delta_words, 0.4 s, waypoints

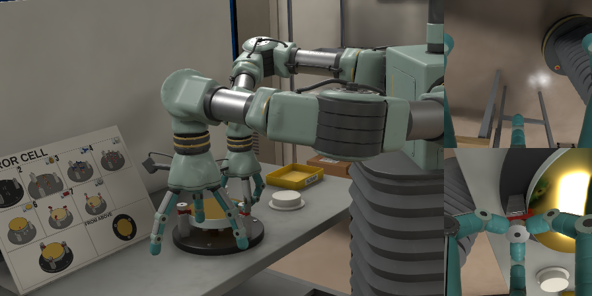R 18 557 1426, 0 100 0, -19 0 98, 20, tips 0 -19 132, 16 8 132, -15 8 131. L -65 435 1008, 0 100 0, -2 0 100, 142, tips 0 82 147, 71 -41 147, -71 -41 147. Base. Camera 647, -2 27 96, 100 6 0

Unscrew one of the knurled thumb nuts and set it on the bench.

R right 1 up 1 away 1 ccw 62 close 15t500505497i493496496m507497496 L right 0 B500500501
